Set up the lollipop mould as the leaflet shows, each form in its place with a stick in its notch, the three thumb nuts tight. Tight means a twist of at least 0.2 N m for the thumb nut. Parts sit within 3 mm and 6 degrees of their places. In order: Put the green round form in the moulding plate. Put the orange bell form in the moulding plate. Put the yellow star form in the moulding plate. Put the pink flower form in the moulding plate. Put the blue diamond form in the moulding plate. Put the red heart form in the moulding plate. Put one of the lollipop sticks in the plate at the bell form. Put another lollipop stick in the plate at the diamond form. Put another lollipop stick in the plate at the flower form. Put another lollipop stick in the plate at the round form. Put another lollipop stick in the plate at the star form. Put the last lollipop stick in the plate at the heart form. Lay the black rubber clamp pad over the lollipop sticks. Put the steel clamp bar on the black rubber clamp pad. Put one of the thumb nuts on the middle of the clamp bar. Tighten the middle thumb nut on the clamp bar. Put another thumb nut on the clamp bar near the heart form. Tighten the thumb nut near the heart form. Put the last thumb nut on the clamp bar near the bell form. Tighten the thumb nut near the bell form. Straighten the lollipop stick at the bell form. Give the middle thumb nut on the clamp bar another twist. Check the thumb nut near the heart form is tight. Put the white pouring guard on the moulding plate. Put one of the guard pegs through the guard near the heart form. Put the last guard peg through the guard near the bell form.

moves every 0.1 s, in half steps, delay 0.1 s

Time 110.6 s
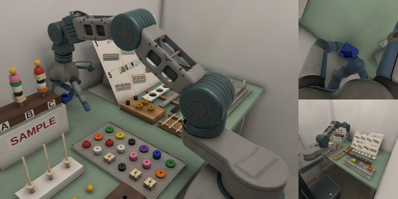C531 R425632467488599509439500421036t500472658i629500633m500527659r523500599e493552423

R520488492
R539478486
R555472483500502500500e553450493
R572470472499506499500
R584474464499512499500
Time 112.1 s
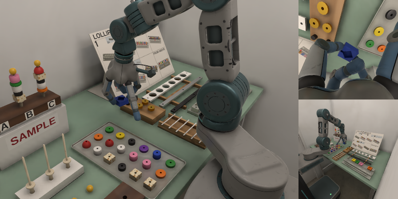C531 R486622452494599512410500457036t500472658i629500633m500527659r523500599e541521408

R594500541499534499500
R593500543499534499500
R591500544499534499500
R591500544499534499500
R593500543499534499500
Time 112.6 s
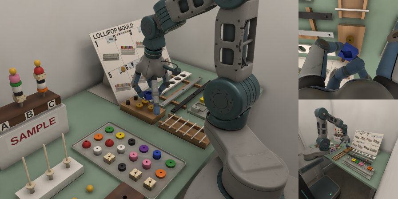C531 R509622462498599513401500485036t500472658i629500633m500527659r523500599e551520408

R591498544500534497500
R591498547500534497500
R588500549499534499500
R590500554499534499500
R588502555499534499500
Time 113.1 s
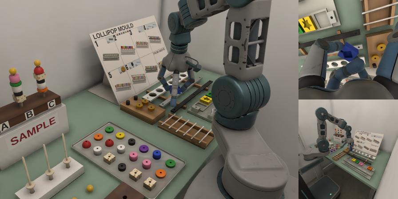C531 R533622475503599512401501516036t500472658i629500633m500527659r523500599e559520411

R587502556500534500500
R587502556500534500500
R587502556500532500500
R585502555500532500500
R584502556500534500500
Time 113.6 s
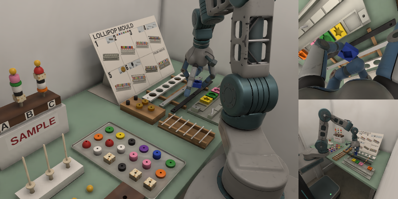C531 R559622491506599509413501549036t500472658i629500633m500527659r523500599e566523423

R582500555500534500500e533518545
R580500552501530499500
R576502547501528499500
R563508543500524500500
R552516536500518500500
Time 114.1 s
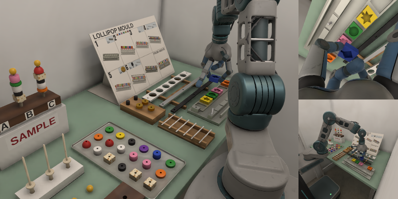C531 R578623504508600506428502569036t500472658i629500633m500527659r523500599e572527433

R542524532501514499500
R531528526501510499500
R523526519500506500500
R518522516500504500500
R512516513
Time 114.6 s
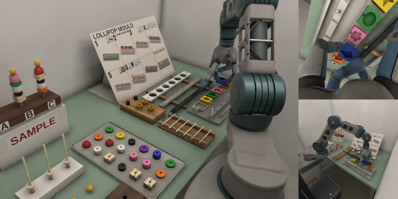C531 R587629511508600504435502576036t500472658i629500633m500527659r523500599e576533442

R507510507501502499500
R506506503
hold
hold
R499498499
hold
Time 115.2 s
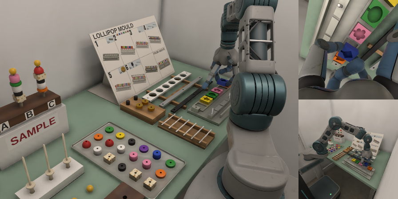C531 R589631513509599505436502577036t500472658i629500633m500527659r523500599e577535445

R499504499501498501500
R499510499500498503500
R500512500500498503500
R500514500500498503500
R501514499501498501500
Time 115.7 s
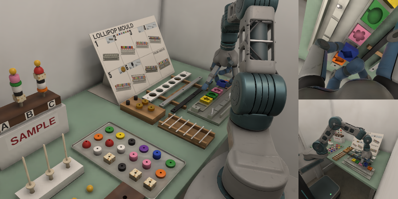C531 R589633512508600505435501576036t500472658i629500633m500527659r523500599e578536445

R501510499501498501500
R501508499
R500506500
R500504500
hold
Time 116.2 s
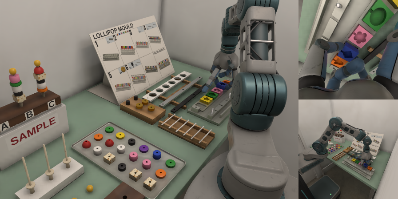C531 R589636512506600506434500575036t500472658i629500633m500527659r523500599e579536446

hold
R501500499
R501502499
hold
R500502500
R499504501
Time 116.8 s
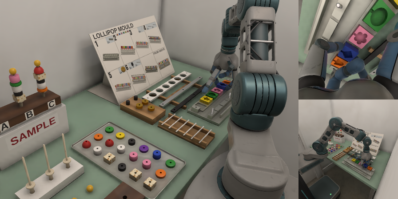C531 R589636512506600506434500575036t500472658i629500633m500527659r523500599e579537446

hold
R500502500
R500502500
R500504500
R500504500
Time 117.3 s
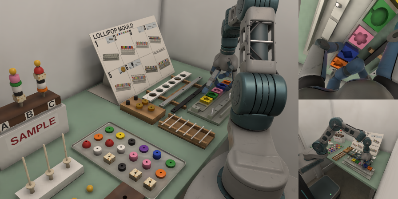C531 R589637512506600506434500576036t500472658i629500633m500527659r523500599e579537446

hold
hold
Rt500490499m500506499
Rt500492498m500505499
Rt500493497m500505499
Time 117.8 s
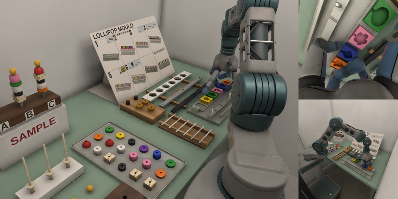C531 R589638512506600506434500575045t500466657i629500633m500529658r523500599e579537446

Rt500493500m500507500
Rt500497501m500506500
Rt500500502
hold
hold
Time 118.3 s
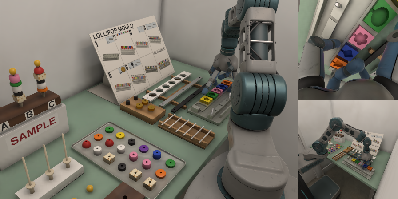C531 R589638512506600506434500575056t500462657i629500633m500536658r523500599e579537446

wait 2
R499492499
R497482497
R496468496
R492458491
R487452482499498501500
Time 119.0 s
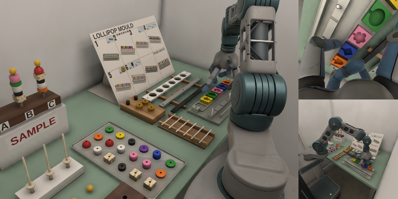C531 R589633512506600506434500575055t500463658i629500633m500537658r523500599e578534443

R479452474497494503500
R476458471497492503500
R477468472497492503500
R483480478496494501500
R488488487496496501500
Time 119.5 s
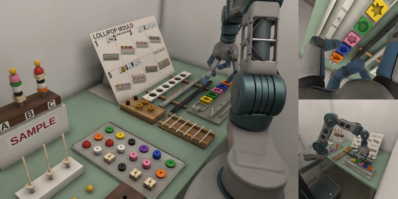C531 R584623505504600505431500572055t500463658i629500633m500537658r523500599e577529436

hold
R499498499
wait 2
Ri499500501
Ri490500510
hold
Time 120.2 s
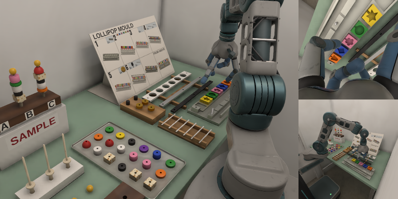C531 R582621504504600503430501571055t500463658i628500634m500537658r523500599e576528435

Ri490500509
Ri489500509
Ri489500508
Ri489500508
Ri488500508
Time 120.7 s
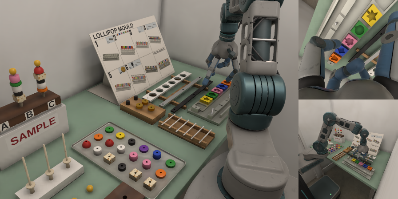C531 R582621504504600503430501571055t500463658i612500648m500537658r523500599e576528435

Ri488500507
Ri488500507
Ri487500506
Ri487500506
R499500499i487500505
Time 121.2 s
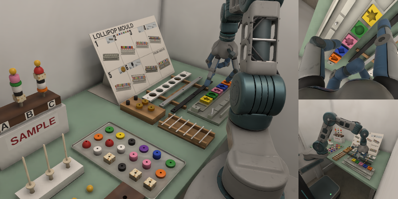C531 R582621504504600503430501571055t500463658i597500658m500537658r523500599e576528435

R492500491i487500505
R484498482500498500500i489500504
R469496469500496500500i491500502
R457494456500496500500i496500501
R445492439499494501500i498500500
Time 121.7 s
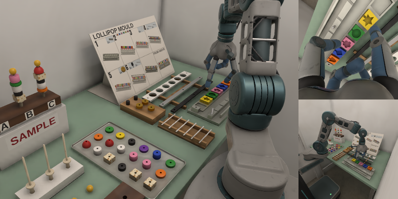C531 R579621500504600503429500570055t500463658i579500664m500537658r523500599e574526432

R437492428499492501500i496500501
R431492425499494501500
R430492426499492501500i496500501e486484440
R430492426496492501500i497500500
R431492425496492501500
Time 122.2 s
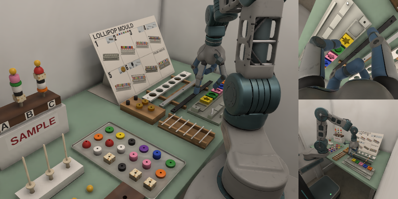C531 R562619482503600504424500565055t500463658i574500665m500537658r523500599e569520416

R428492424497492503500i498500500
R430492423497492503500i496500500
R430492423496494501500i496500500
R428490424497494500500i496500500
R428490424499492501500i495500500
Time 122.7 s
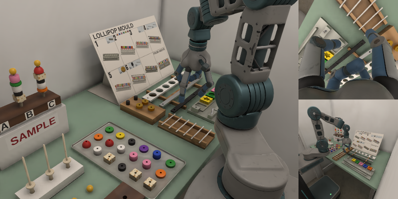C531 R543617461502600502420500560055t500463658i569500665m500537658r523500599e566519400

R431492425497492503500i495500500
R431492425497492503500i495500500
R430492426497492500500i495500500
R428490427497492500500i496500500
R428492427497492503500i496500500
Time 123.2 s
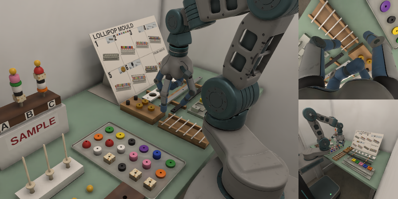C531 R524614441501600502416500555055t500463658i562500665m500537658r523500599e566520388

R428494427497492503500i496500499
R430496426497492500500
R424496429497494500500i497500499
R421496431499494501500i496500499e469496507
R421496434499492501500i495500499
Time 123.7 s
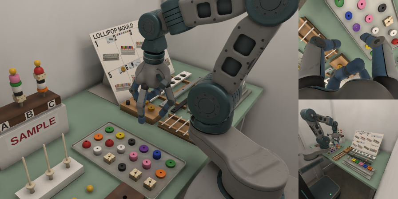C531 R503613419500600500413500549055t500463658i556500664m500537658r523500599e560521386

R421496437499492501500i495500499
R419498435499492501500i495500499
R421498434500492503500i495500499
R421496434500492503500i495500499
R421496434499492501500i496500499
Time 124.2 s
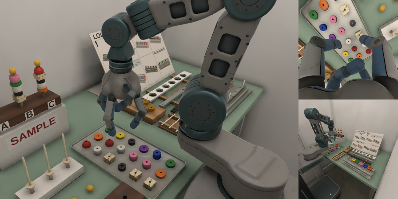C531 R481612401500600500409500542055t500463658i549500663m500537658r523500599e545519385

R421498437500492500500i496500499
R425496441500494500500i497500498
R436496447499494501500i497500498
R447498456499494501500i497500498
R462500470i496500498
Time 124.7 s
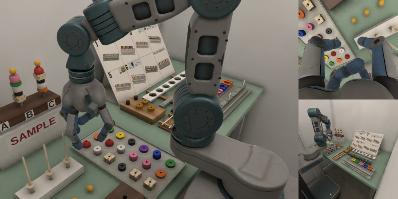C531 R462611385501600500407501536055t500463658i544500661m500537658r523500599e527519382

R474500480500498503500i495500498
R488498490i495500498
hold
hold
hold
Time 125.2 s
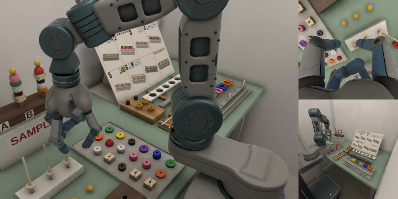C531 R457611381499600500406500535055t500463658i538500658m500537658r523500599e525519380

hold
R504500504
R507500507
R507500510
R508500512
R511500512
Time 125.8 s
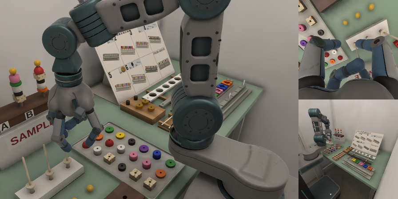C531 R459611383499600500406499535055t500463658i538500658m500537658r523500599e526519381

R512498513
R509492510
R507484507
R504476504
R500472503
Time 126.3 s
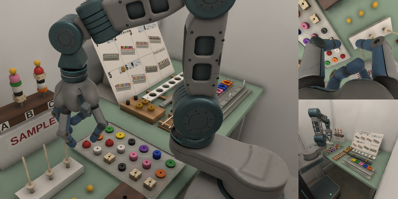C531 R461608386499600500406499535055t500463658i538500658m500537658r523500599e530519382

R500472503
R501474501
R501480501
R500486500
hold
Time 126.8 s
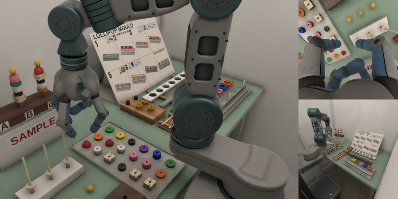C531 R461602386499600500406499535055t500463658i538500658m500537658r523500599e531519382

hold
hold
R490500498
R479500492
R461500484500498500500
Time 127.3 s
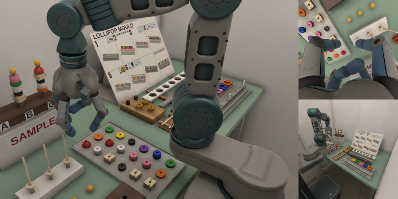C531 R460601386499600500406499535055t500463658i538500658m500537658r523500599e531519382

R450500478
R438500473500498500500
R431498471500498500500
R429500470
R429500470501498501500
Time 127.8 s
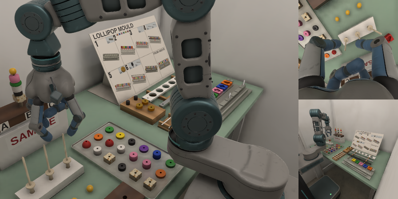C531 R444601379500600500406501533055t500463658i538500658m500537658r523500599e513521378

R429500470501496501500
R426502470
R426506470
R429508473
R430512474
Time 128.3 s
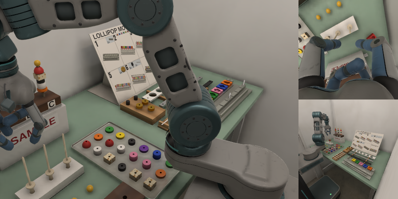C531 R427602372501600500405501532055t500463658i538500658m500537658r523500599e498526374

R432518476
R437530479
R444538483
R455550487
R464560490
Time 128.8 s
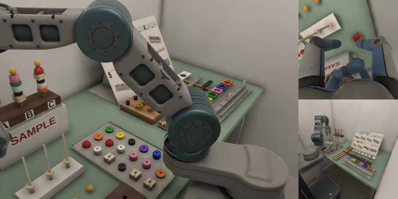C531 R408609365501600500405501532055t500463658i538500658m500537658r523500599e479540368

R471562492
R476558495
R483550496
R490544498
R493536498
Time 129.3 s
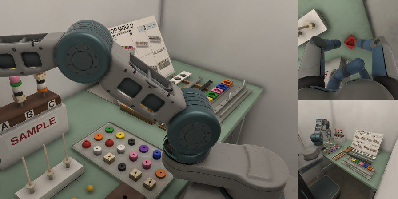C531 R402625364500600500405500532055t500463658i538500658m500537658r523500599e472547366

R496530498
R497520500
R499514501
hold
R500502500
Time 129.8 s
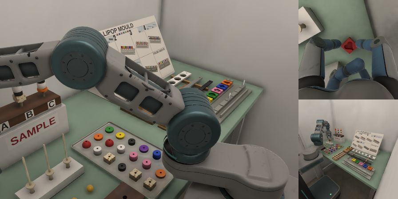C531 R401631363500600500405500532055t500463658i538500658m500537658r523500599e471549366

hold
hold
R500504500
R497510500
R497518500
R496524498
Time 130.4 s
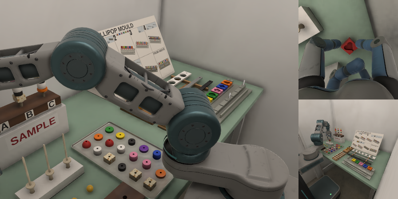C531 R400633363500600500405500532055t500463658i538500658m500537658r523500599e470550366

R497526500
R497524500
R499520501
R500518500
R500514500
